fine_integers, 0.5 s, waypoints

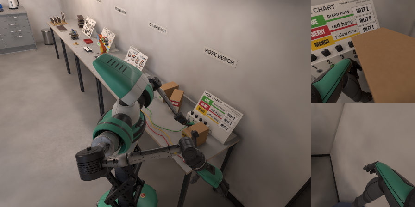R 472 -360 556, 0 0 -100, 100 0 0, 96, tips 15 -12 123, 21 106 124, 4 106 125, -13 107 122, -28 104 102. L 412 460 37, 31 -28 -91, -69 -73 -1, 50, tips 13 -2 124, 12 -90 125, 6 -44 74, -10 -40 66, -21 -39 60. Base. Camera 351 -849 1259, -17 79 -59, 97 25 6
47218,-35975,55591,22193,22212,34,9600,1494,-1195,12309,2112,10564,12424,394,10621,12531,-1255,10667,12163,-2816,10435,10223,41172,46033,3689,27216,-10813,5986,5018,1293,-170,12424,1188,-9006,12482,627,-4369,7431,-971,-4020,6615,-2101,-3879,5979,0,0,0

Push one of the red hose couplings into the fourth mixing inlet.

47469,-36046,55476,22208,22225,19,9600,1493,-1193,12310,2112,10562,12425,393,10620,12531,-1256,10666,12164,-2816,10434,10224,43978,44246,3638,25923,-12798,5817,4849,1719,-451,12493,1800,-9140,12610,628,-4370,7442,-975,-4058,6634,-2074,-3873,5985,15,1,-9
